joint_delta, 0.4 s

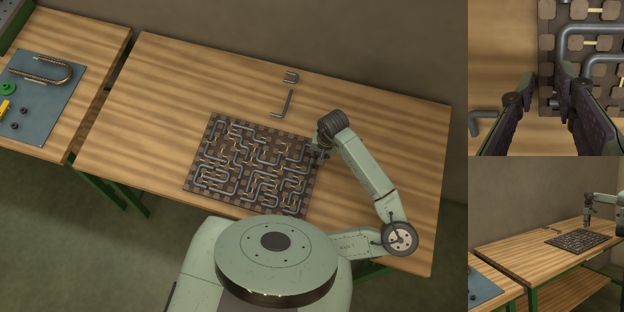R joints 74 106 -67 120 -64 101 -129, 592 -66 69, 0 0 -100, -1 100 0, 25. Torso joints 578. Base. Camera 8 12 1332, 36 15 -92, 31 -95 -3

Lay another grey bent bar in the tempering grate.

R485488467383449528395505 B500500500
